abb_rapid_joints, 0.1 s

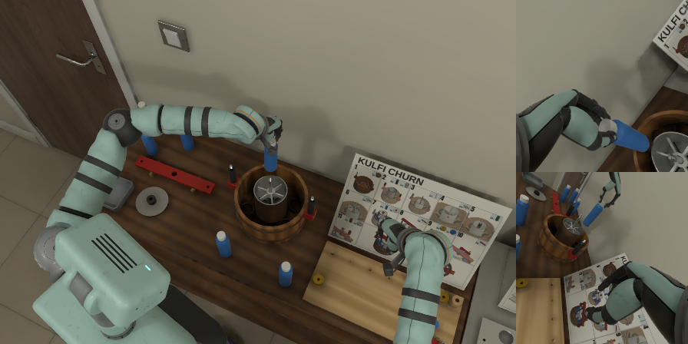R joints 67 73 -40 82 131 -88 -6, 559 -318 290, 0 0 -100, 59 81 0, 20, tips 13 16 105, 13 62 105, 6 37 62. L joints 106 42 -82 79 99 -87 93, 620 73 310, -1 0 -100, -100 -8 1, 17, tips 13 -23 104, 18 -52 106, 3 -53 105. Torso joints 265. Base. Camera 64 -359 1352, 38 33 -86, 61 -79 -4
T_ROB_R: MoveAbsJ [66.6,72.6,-39.8,81.5,130.8,-88.0,-5.9], vmax, fine, tool0;
T_ROB_R: g_MoveTo 20.2;
T_ROB_R: Set_thumb [12.6,16.3,104.7];
T_ROB_R: Set_index [12.9,61.7,105.0];
T_ROB_R: Set_middle [5.5,36.5,62.0];
T_ROB_L: MoveAbsJ [106.3,42.5,-82.4,78.8,98.6,-87.3,93.1], vmax, fine, tool0;
T_ROB_L: g_MoveTo 17.4;
T_ROB_L: Set_thumb [12.5,-22.7,104.2];
T_ROB_L: Set_index [18.5,-52.3,105.5];
T_ROB_L: Set_middle [3.4,-53.1,104.8];
Set_torso [265.0];
Set_base [0.0,0.0,0.0];

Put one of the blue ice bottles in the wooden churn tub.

T_ROB_R: MoveAbsJ [66.6,72.7,-39.8,81.5,130.8,-87.9,-5.9], vmax, fine, tool0;
T_ROB_R: g_MoveTo 20.3;
T_ROB_R: Set_thumb [12.7,16.1,104.7];
T_ROB_R: Set_index [12.8,61.6,105.0];
T_ROB_R: Set_middle [4.7,36.5,62.5];
T_ROB_L: MoveAbsJ [109.1,34.5,-82.2,72.2,100.1,-89.6,94.7], vmax, fine, tool0;
T_ROB_L: g_MoveTo 2.4;
T_ROB_L: Set_thumb [14.6,-40.3,98.5];
T_ROB_L: Set_index [17.2,-39.6,100.8];
T_ROB_L: Set_middle [3.8,-48.0,102.8];
